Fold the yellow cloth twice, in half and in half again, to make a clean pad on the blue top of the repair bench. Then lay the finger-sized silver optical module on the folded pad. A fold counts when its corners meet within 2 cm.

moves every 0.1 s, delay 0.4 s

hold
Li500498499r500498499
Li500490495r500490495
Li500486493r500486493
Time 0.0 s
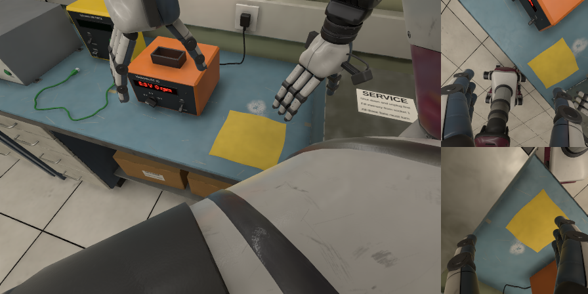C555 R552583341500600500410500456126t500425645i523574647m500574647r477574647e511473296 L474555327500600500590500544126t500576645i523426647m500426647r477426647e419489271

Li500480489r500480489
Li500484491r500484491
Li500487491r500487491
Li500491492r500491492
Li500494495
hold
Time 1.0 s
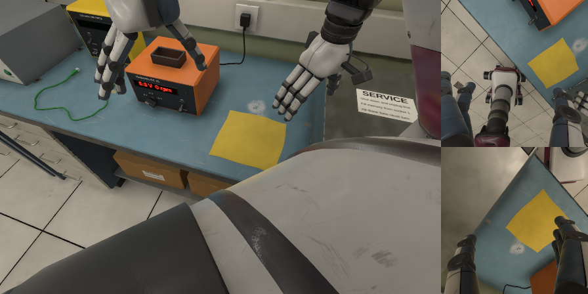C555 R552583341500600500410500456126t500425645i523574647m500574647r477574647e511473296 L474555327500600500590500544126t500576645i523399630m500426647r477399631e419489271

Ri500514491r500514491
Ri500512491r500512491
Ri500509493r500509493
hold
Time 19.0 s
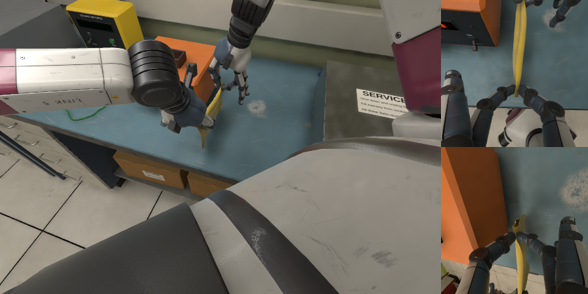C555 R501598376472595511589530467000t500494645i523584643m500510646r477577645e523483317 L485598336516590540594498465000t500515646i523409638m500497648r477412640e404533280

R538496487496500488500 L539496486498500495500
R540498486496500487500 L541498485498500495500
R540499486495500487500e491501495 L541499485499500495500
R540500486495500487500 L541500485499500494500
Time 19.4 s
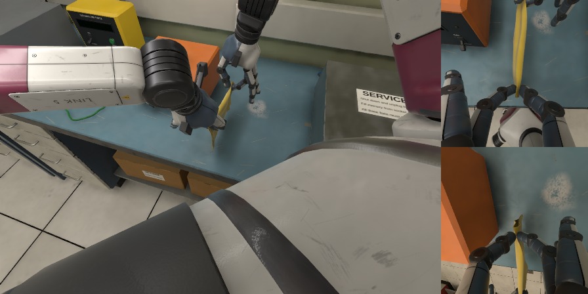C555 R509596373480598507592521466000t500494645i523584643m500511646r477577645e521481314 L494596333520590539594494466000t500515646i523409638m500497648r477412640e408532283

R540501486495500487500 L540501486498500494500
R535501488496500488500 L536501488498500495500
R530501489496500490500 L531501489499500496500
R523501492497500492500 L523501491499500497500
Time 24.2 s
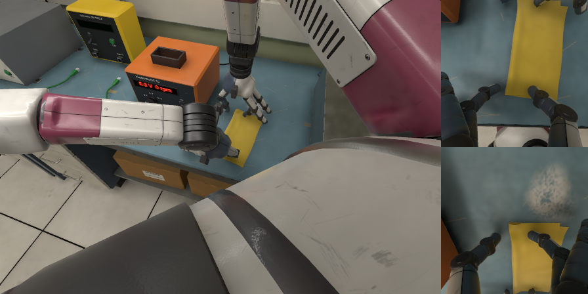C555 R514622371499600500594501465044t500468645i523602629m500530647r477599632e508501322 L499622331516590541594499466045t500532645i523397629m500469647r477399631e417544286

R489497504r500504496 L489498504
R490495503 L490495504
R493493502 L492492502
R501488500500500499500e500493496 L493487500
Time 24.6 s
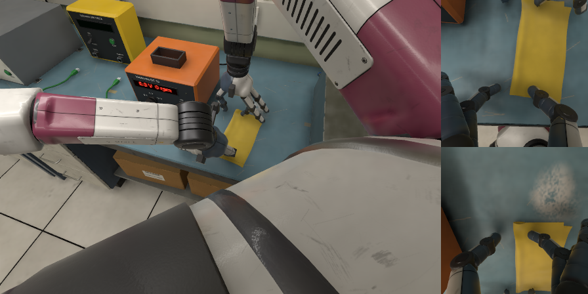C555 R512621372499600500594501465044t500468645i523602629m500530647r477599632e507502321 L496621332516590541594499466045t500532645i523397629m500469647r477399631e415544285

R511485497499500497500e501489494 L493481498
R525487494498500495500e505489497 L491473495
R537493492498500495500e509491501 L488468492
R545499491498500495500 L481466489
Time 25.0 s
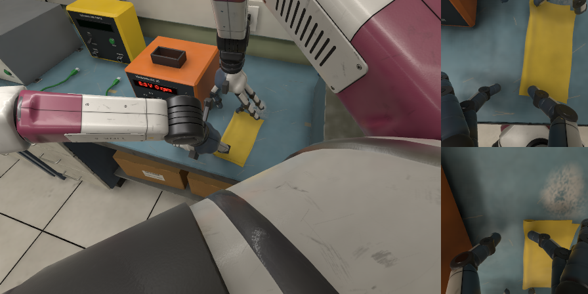C555 R508619373499600500594501465044t500468645i523602629m500530647r477599632e504502319 L492619333516590541594499465045t500532645i523397629m500469647r477399631e412543284

R547503490498500494500 L476465486
R542506491498500494500 L470467482
R535508492498500496500 L466471479
R525510494 L464475478e464487470
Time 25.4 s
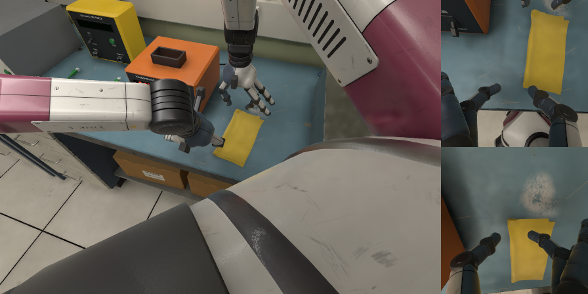C555 R517614371505600499594495465044t500468645i523602629m500530647r477599632e507497318 L488608331516590541594499466045t500532645i523397629m500469647r477400631e407535282

R516511495 L463477477e465489467
R507507497 L462479477
R502502499500500499500 L463479477
L466481479
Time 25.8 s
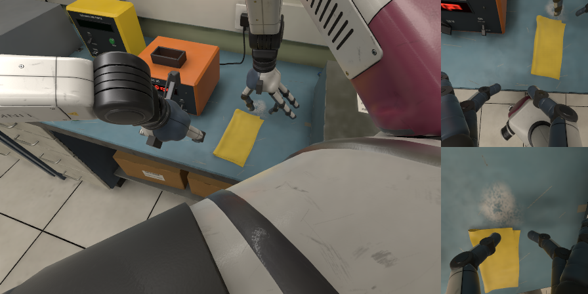C555 R535616367512599496593487466044t500468645i523602629m500530647r477599632e512497321 L476594324516590541594499466045t500532645i523397629m500469647r477400631e394525273

R500500500 L470484482
L475487486
L481491489
L489495493
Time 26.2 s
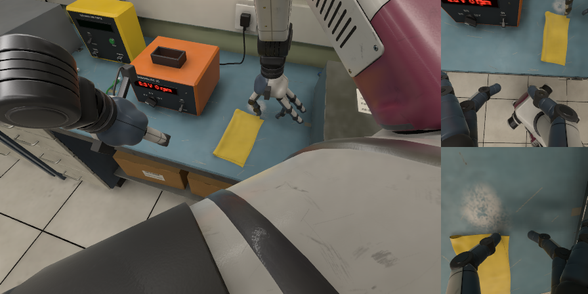C555 R540619366513599495593487466044t500468645i523602629m500530647r477599632e514498324 L460585314516590541594499465045t500532645i523397629m500469647r477400631e379520258

hold
hold
hold
hold
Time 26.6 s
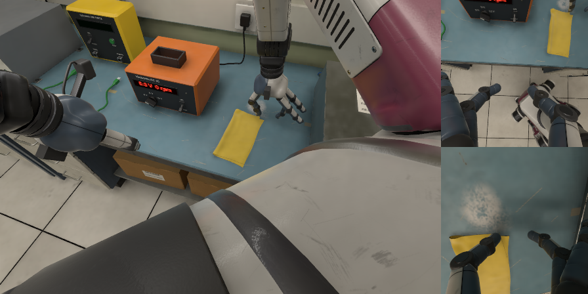C555 R540619366513599495593486466044t500468645i523602629m500530647r477599632e514498324 L449579308516590541594499465045t500532645i523397629m500469647r477400631e371518245

hold
R500503500
R500506499
R500507499
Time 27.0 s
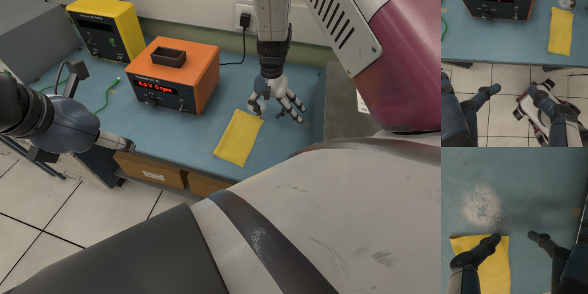C555 R540619366513599495593486466044t500468645i523602629m500530647r477599632e514498323 L448579307516590541594499466045t500532645i523397629m500469647r477400631e371517244

R500505500
R500503500
hold
hold
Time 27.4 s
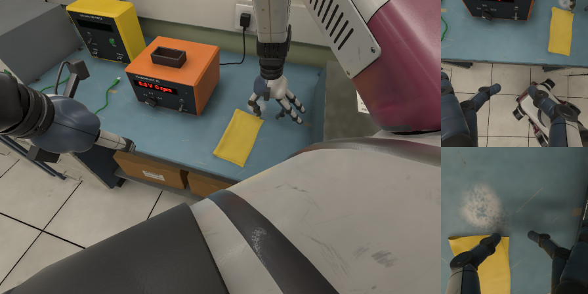C555 R540620366513599495593486466044t500468645i523602629m500530647r477599632e514499324 L448579307516590541594499466045t500532645i523397629m500469647r477400631e371517244

hold
R502501499t500499501
R503501498
R504501497
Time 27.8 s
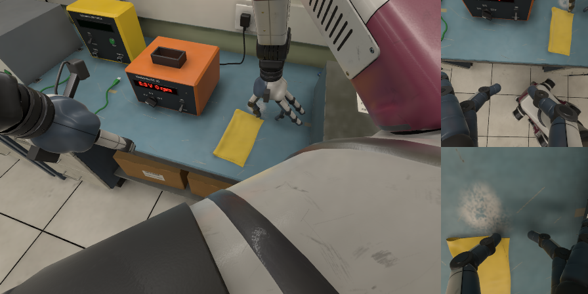C555 R540621366513599496593487466044t500468644i523602629m500530647r477599632e514500325 L448579307516590541594499466045t500532645i523397629m500469647r477400631e371517244

R505502496
R505502497
R504501497
R504501497t500501500
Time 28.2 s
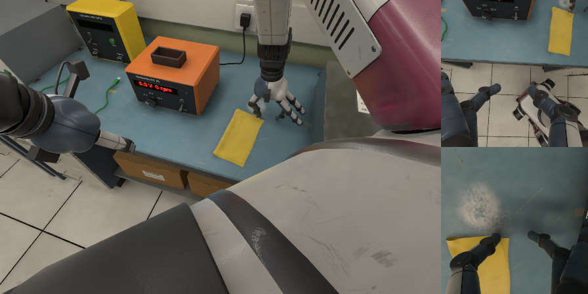C555 R540621365512599496593487466045t500467645i523602629m500530647r477599632e514499324 L448579307516590541594499466045t500532645i523397629m500469647r477400631e371517244

R504502497
R503502498
hold
Rt500501500
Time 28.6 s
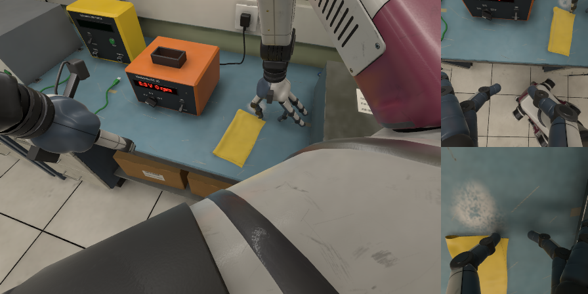C555 R542621364512599496593487466045t500467645i523602629m500530647r477599632e516498325 L448579307516590541594499466045t500532645i523397629m500469647r477400631e371517244

hold
R500499500500500500500
R500493500t500501500
R500487499500501499500
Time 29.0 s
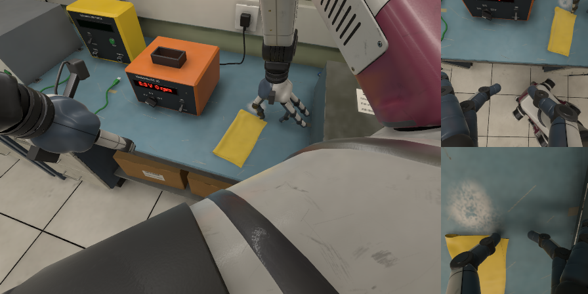C555 R543621363512599496593487466045t500467645i523602629m500530647r477599632e516498325 L448579307516590541594499466045t500532645i523397629m500469647r477400631e371517244

R498487498500505499500
R495492497501510500500
R494496496502514501500
R493498494503516501500
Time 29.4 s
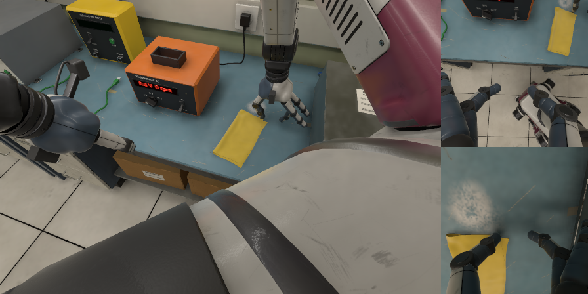C555 R543620363512599496593487466044t500468645i523602629m500530647r477599632e516497324 L448579307516590540594499466045t500532645i523397629m500469647r477400631e371517244

R492498494503518500500
R492498494502518500500
R492498494502518501500
R492498495502518501500
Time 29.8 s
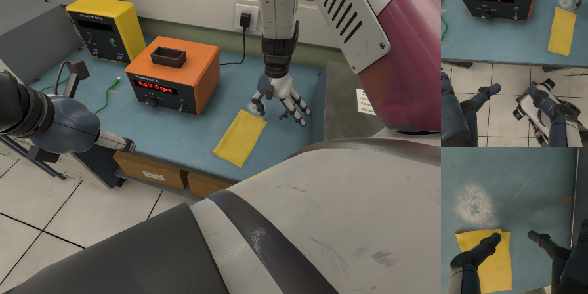C555 R541616362512599496588488454044t500468645i523602629m500530647r477599632e513495321 L448579307516590541594499466045t500532645i523397629m500469647r477400631e371517244

R492498494502518501500
R491498494502518501500
R491498494502517501500e495498494
R492499494502517501500e500495496
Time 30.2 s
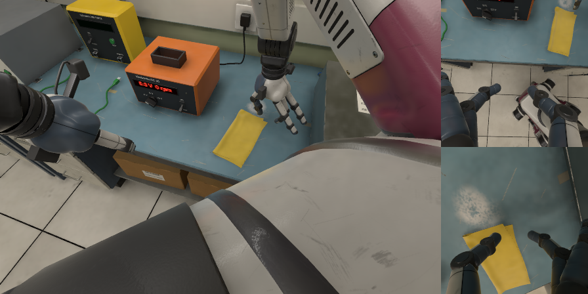C555 R538615359510599497572490432044t500468645i523602629m500530647r477599632e509494318 L448579307516590541594499466045t500532645i523397629m500469647r477400631e371517244

R492499494502518501500e502494497
R492500494502518501500e502494497
R492500495502518501500e502496498
R492500494501518502500e500497497
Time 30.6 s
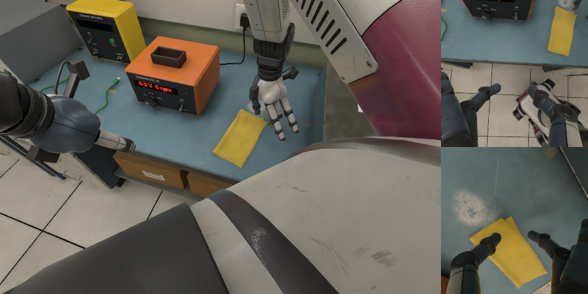C555 R534614357508600497552494415044t500468645i523602629m500530647r477599632e505494315 L448579307516590541594499466045t500532645i523397629m500469647r477400631e371517244

R492500494501518502500e500496497
R492500494501518501500e502496498
R492501495501518501500e504495499
R493502495501517501500e504496500
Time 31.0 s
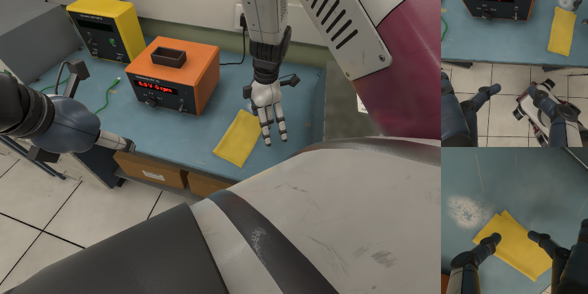C555 R530614355506600499527497404044t500468645i523602629m500530647r477599632e506492313 L448579307516590541594499466045t500532645i523397629m500469647r477400631e371517244

R492502495501517502500e500497498
R492502494501518502500e500498498
R490503493501518501500e500498498
R490504492501517501500e499497497
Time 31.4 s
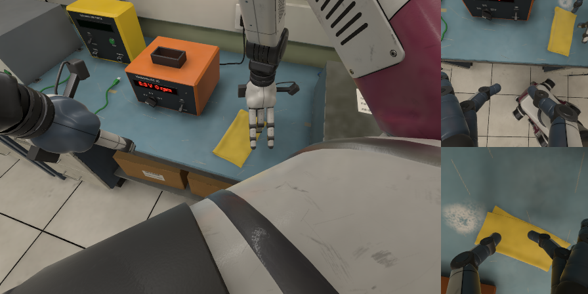C555 R527614352504600499500499400044t500468645i523602629m500530647r477599632e506490312 L448579307516590541594499466045t500532645i523397629m500469647r477400631e371517244

R490504492501514501500e499499498
R489505492500512501500e501499500
R490504494500509501500
R493503496500506501500
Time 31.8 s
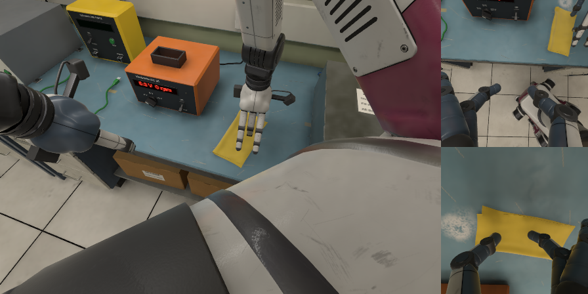C555 R523615350502600500474500403044t500468645i523602629m500530647r477599632e506489311 L448579307516590541594499466045t500532645i523397629m500469647r477400631e371517244

R497502497
R499501499500501500500
hold
hold
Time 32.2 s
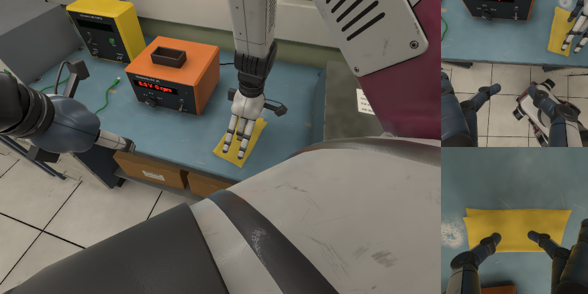C555 R519617347501600500457501410044t500468645i523602629m500530647r477599632e506489311 L448579307516590541594499466045t500532645i523397629m500469647r477400631e371517244

R500503500
R500506500
R500507500
R500507500501500500500
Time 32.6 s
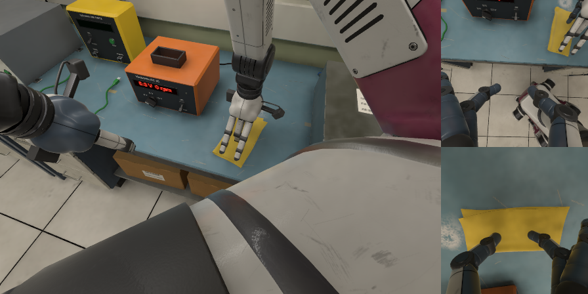C555 R518618346501600500454501411044t500468645i523602629m500530647r477599632e505489311 L448579307516590541594499466045t500532645i523397629m500469647r477400631e371517244

R500507500
R500506500
R500504500
hold
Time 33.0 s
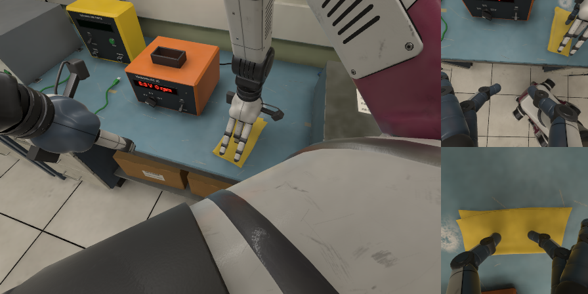C555 R518620346501600500454501411044t500468645i523602629m500530647r477599632e506490312 L448579307516590541594499466045t500532645i523397629m500469647r477400631e371517244

R500501500
hold
Rm500501500
hold
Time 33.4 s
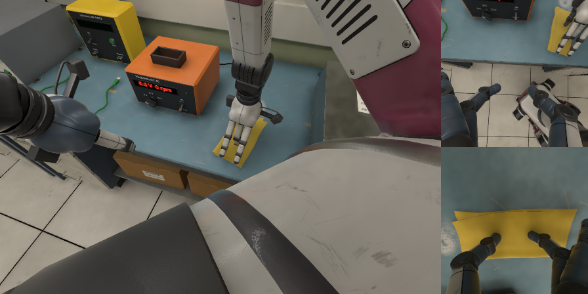C555 R518622346501600501454501411044t500468645i523602629m500530646r477599632e507491314 L448579307516590541594499466045t500532645i523397629m500469647r477400631e371517244

R500502500
hold
R500502500
Rm500502501
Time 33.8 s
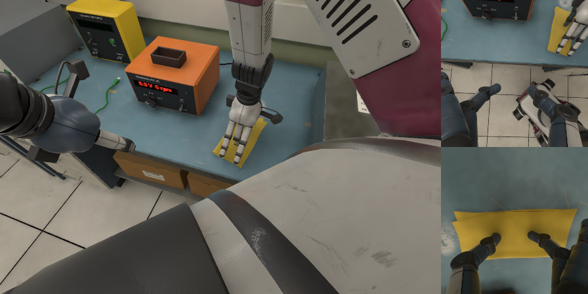C555 R518622346500600501454501411044t500468645i523602629m500530646r477599632e507491314 L448579307516590541594499466045t500532645i523397629m500469647r477400631e371517244

hold
Rt500499500
hold
Rt500504500m500498501r500503497
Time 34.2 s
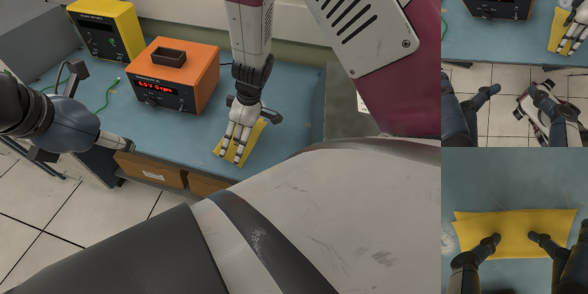C555 R518622346500600501454501411044t500468645i523602629m500530646r477599632e507492314 L448579307516590541594499466045t500532645i523397629m500469647r477400631e371517244

Rt500505500m500496501
R500503501
Rt500505500m500496501
R500503501t500505500m500496500
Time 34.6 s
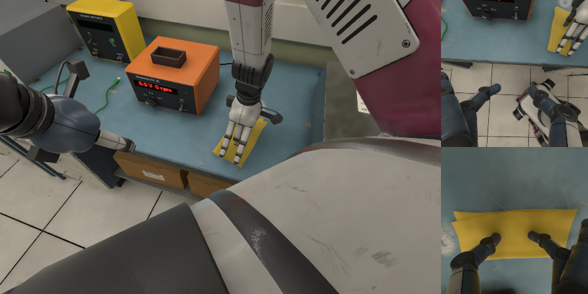C555 R518622346500600501454501411044t500468645i523602629m500530646r477599632e507492314 L448579307516590541594499466045t500532645i523397629m500469647r477400631e371517244

Rt500505500m500495500
Rt500505500
Rt500505500
Rt500505500m500496501
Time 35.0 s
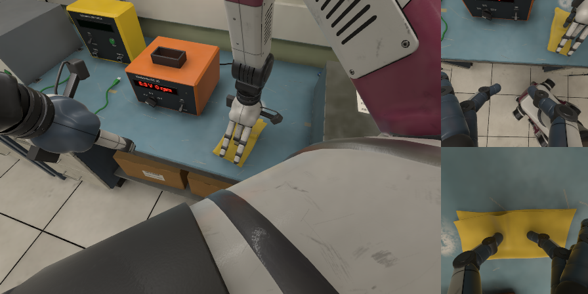C555 R518622346500600501454501411038t500472645i523602629m500528646r477599633e507492314 L448579307516590541594499466045t500532645i523397629m500469647r477400631e371517244

Rt500505500
R500504500t500505500m500496501
Rt500505500m500496500
Rt500505500m500496500
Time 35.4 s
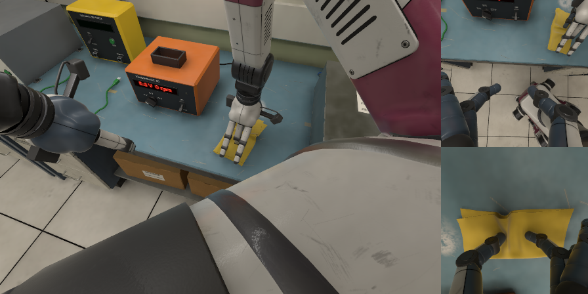C555 R518622346500600501454501411030t500477645i523602629m500525646r477599633e507492314 L448579307516590541594499466045t500532645i523397629m500469647r477400631e371517244

R500503500t500505500m500496500
Rt500505500m500496501
Rt500505500
R500504500t500505500m500496500
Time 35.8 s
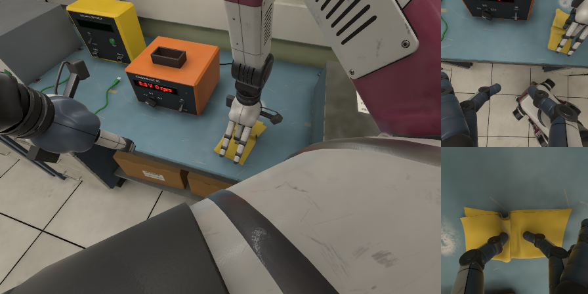C555 R518622346500600501454501411022t500481645i523602629m500521646r477599633e507492314 L448579307516590541594499466045t500532645i523397629m500469647r477400631e371517244

Rt500505500m500496500
Rt500505500m500496500
R500503499t500504500m500496500
R500503499t500504500
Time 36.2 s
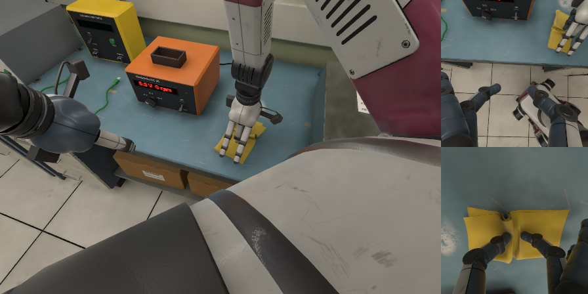C555 R518622346501600502454502411014t500486645i523602629m500518646r477599633e507492314 L448579307516590541594499466045t500532645i523397629m500469647r477400631e371517244

Rt500504500m500496500
Rt500504500
Rt500504500m500496500
R500504500t500499500m500496500
